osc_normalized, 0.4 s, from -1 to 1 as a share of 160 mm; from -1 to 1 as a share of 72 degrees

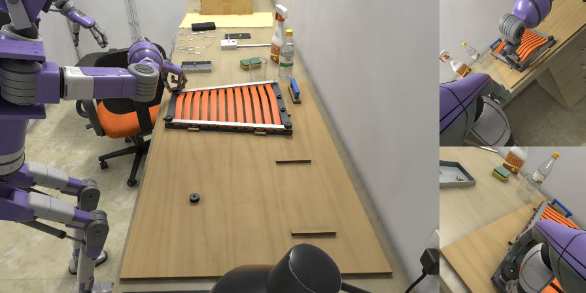R 563 122 825, 1 1 -100, 99 -13 1, 24, tips 7 27 123, 25 64 125, 7 68 126, -10 43 56. L 297 362 984, 0 1 -100, -83 56 0, 96, tips 15 12 123, 21 -106 124, 4 -106 125, -13 -107 122. Base. Camera 192 -1105 1479, 33 72 -61, 90 -44 -3

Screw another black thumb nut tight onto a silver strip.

[0.003, -0.006, 0.005, -0.005, -0.003, 0.537, 0.38, 0.039, 0.006, 0.008, -0.009, 0.011, 0.000, -0.006, -0.012, 0.000, 0.000, -0.011, 0.048, 0.000, 0.000, 0.000, 0.000, 0.000, 0.000, -1.00, 0.000, 0.000, 0.000, 0.000, 0.000, 0.000, 0.000, 0.000, 0.000, 0.000, 0.000, 0.000, 0.000, 0.000, 0.000]
